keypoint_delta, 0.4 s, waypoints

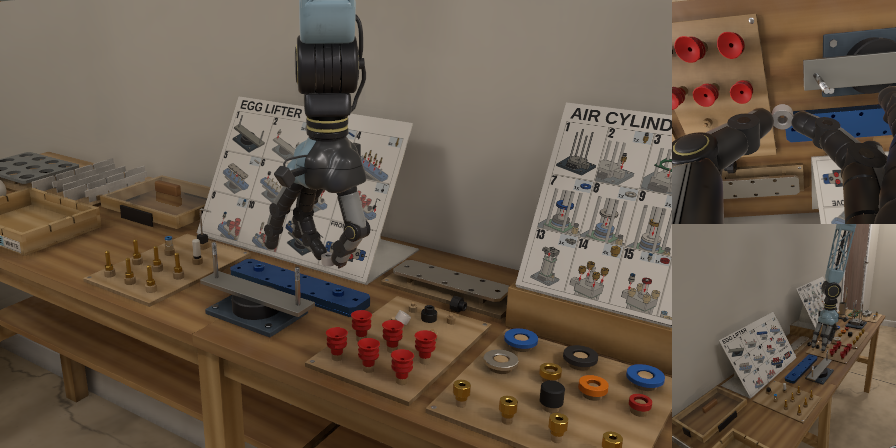R -14 457 1070, 0 100 0, -73 0 69, 17, tips 0 -22 176, 30 95 176, 0 18 178, -30 95 176. Base. Camera 1381, 0 36 93, 100 1 0

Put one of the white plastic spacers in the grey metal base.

R461502512489499510510499490t500505499i500499500m500492498r500499500 B500500500
